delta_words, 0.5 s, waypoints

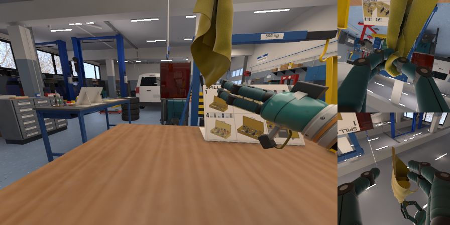R 163 -2 287, -38 -33 86, -91 0 -40, 50, tips 0 -34 145, 12 33 147, -12 33 147. L 108 -292 301, 45 53 72, -89 20 41, 0, tips 0 3 146, 12 -8 148, -12 -14 146. Base. Head 22 12. Camera 1095, 0 21 98, 100 0 0

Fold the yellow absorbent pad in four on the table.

R left 15 up 16 away 32 close 1t500500500i500500500m500500500 L right 0t500486493i500516493m500508497 B500500500
